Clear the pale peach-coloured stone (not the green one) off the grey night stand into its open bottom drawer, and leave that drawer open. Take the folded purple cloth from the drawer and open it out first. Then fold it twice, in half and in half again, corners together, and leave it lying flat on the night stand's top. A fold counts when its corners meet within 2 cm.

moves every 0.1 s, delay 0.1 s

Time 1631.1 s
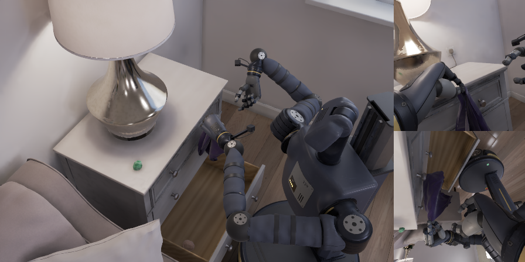C549 R547807551442507419537591482019t515523624i515571625m507543574r490540566l479539560e627820564 L518811530489568573561563451000t514461625i517448626m506455563r490457556l478458551e537794402

hold
hold
hold
hold
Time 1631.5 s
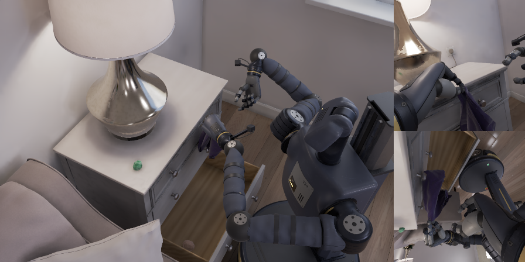C549 R547807551442507419537591482019t515523624i515571625m507543574r490540566l479539560e627820564 L518811530489568573561563451000t514461625i517448626m506455563r490457556l478458551e537794402

hold
hold
hold
hold
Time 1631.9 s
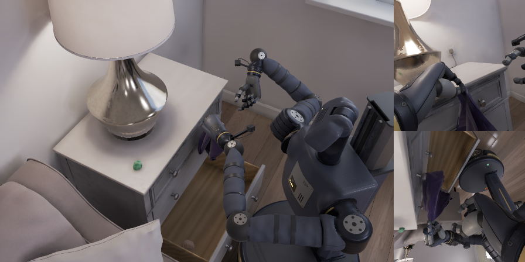C549 R547807551442507419537591482019t515523624i515571625m507543574r490540566l479539560e627820564 L518811530489568573561563451000t514461625i517448626m506455563r490457556l478458551e537794402

hold
hold
hold
hold
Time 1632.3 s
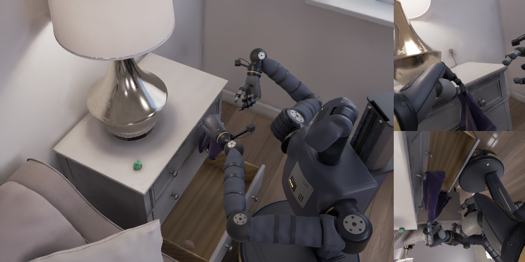C549 R547807551442507419537591482019t515523624i515571625m507543574r490540566l479539560e627820564 L518811530489568573561563451000t514461625i517448626m506455563r490457556l478458551e537794402

hold
hold
hold
hold
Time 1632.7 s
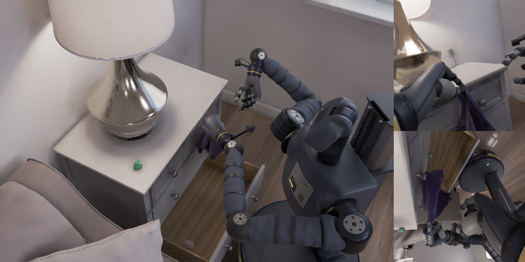C549 R547807551442507419537591482019t515523624i515571625m507543574r490540566l479539560e627820564 L518811530489568573561563451000t514461625i517448626m506455563r490457556l478458551e537794402

hold
hold
hold
hold
